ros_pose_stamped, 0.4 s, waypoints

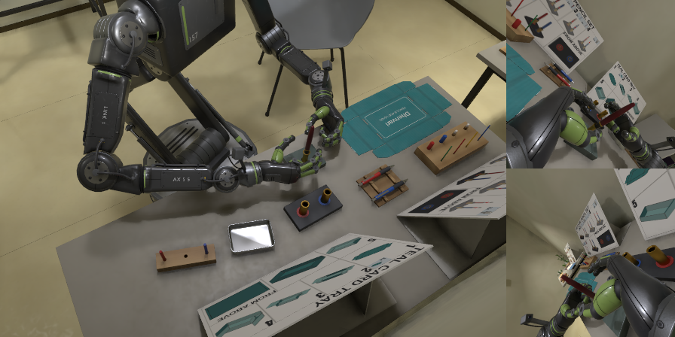R 489 -77 850, 0 100 0, 100 0 0, 65, tips 15 9 124, 24 88 126, 6 90 125, -10 40 66, -22 39 59. L 489 0 818, 0 -100 0, -100 0 0, 40, tips 15 -19 125, 24 -74 125, 6 -74 126, -10 -40 66, -21 -39 60. Base. Camera 714 -633 1640, -31 45 -84, 80 60 3
right_pose: {position: {x: 0.4892, y: -0.0774, z: 0.8498}, orientation: {x: -0.500, y: -0.502, z: -0.498, w: 0.500}}
right_gripper: {position: 0.0655}
right_thumb: {thumb_x: 0.0151, thumb_y: 0.0085, thumb_z: 0.1242}
right_index: {index_x: 0.0236, index_y: 0.0881, index_z: 0.1256}
right_middle: {middle_x: 0.0063, middle_y: 0.0900, middle_z: 0.1251}
right_ring: {ring_x: -0.0099, ring_y: 0.0401, ring_z: 0.0660}
right_little: {little_x: -0.0216, little_y: 0.0394, little_z: 0.0590}
left_pose: {position: {x: 0.4892, y: 0.0003, z: 0.8181}, orientation: {x: 0.500, y: -0.499, z: 0.502, w: 0.499}}
left_gripper: {position: 0.0400}
left_thumb: {thumb_x: 0.0152, thumb_y: -0.0191, thumb_z: 0.1246}
left_index: {index_x: 0.0237, index_y: -0.0743, index_z: 0.1254}
left_middle: {middle_x: 0.0060, middle_y: -0.0740, middle_z: 0.1256}
left_ring: {ring_x: -0.0101, ring_y: -0.0402, ring_z: 0.0660}
left_little: {little_x: -0.0211, little_y: -0.0389, little_z: 0.0597}
base: {forward: 0.0000, left: 0.0000, turn_left: 0.000}

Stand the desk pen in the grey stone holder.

right_pose: {position: {x: 0.4890, y: -0.0640, z: 0.8510}, orientation: {x: -0.501, y: -0.501, z: -0.498, w: 0.500}}
right_gripper: {position: 0.0312}
right_thumb: {thumb_x: 0.0151, thumb_y: 0.0253, thumb_z: 0.1242}
right_index: {index_x: 0.0236, index_y: 0.0682, index_z: 0.1255}
right_middle: {middle_x: 0.0063, middle_y: 0.0702, middle_z: 0.1252}
right_ring: {ring_x: -0.0100, ring_y: 0.0401, ring_z: 0.0657}
right_little: {little_x: -0.0214, little_y: 0.0393, little_z: 0.0584}
left_pose: {position: {x: 0.4892, y: 0.0004, z: 0.8180}, orientation: {x: 0.500, y: -0.499, z: 0.502, w: 0.499}}
left_gripper: {position: 0.0401}
left_thumb: {thumb_x: 0.0152, thumb_y: -0.0188, thumb_z: 0.1246}
left_index: {index_x: 0.0240, index_y: -0.0742, index_z: 0.1256}
left_middle: {middle_x: 0.0060, middle_y: -0.0741, middle_z: 0.1256}
left_ring: {ring_x: -0.0102, ring_y: -0.0400, ring_z: 0.0662}
left_little: {little_x: -0.0209, little_y: -0.0388, little_z: 0.0595}
